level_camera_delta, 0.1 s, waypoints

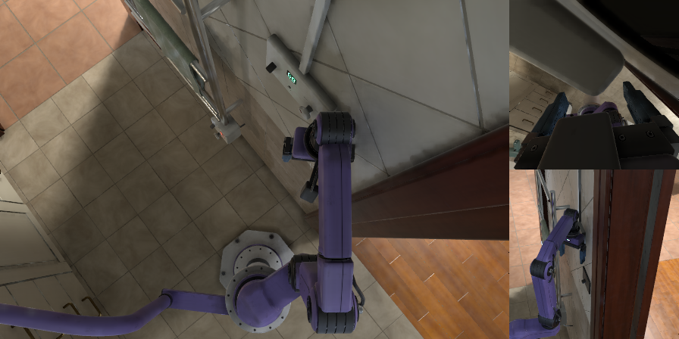R 108 795 151, 0 100 0, 99 0 -11, 94. Camera 2062, -1 99 16, 100 1 0

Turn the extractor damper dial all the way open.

R500500500501499498462
